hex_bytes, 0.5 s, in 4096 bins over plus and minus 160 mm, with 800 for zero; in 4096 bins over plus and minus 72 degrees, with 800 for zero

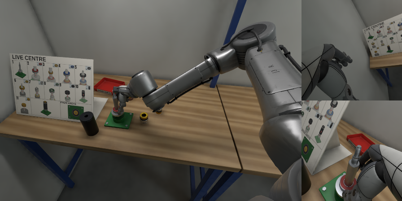R -152 471 483, -37 92 -14, -35 0 94, 23, tips 14 21 134, 17 73 135, 7 49 68, -11 47 60. L -630 56 117, 0 100 0, 34 0 -94, 104, tips 9 10 133, 25 -112 135, 7 -113 135, -11 -113 131. Base. Head -20 41. Camera 556, 0 66 75, 100 0 0

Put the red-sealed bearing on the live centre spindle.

7EF7FE825800800800C2B80E6DF83F7DD90384B800800800800800800800800800800800800000800800800800800800800800800800800800800800800800800
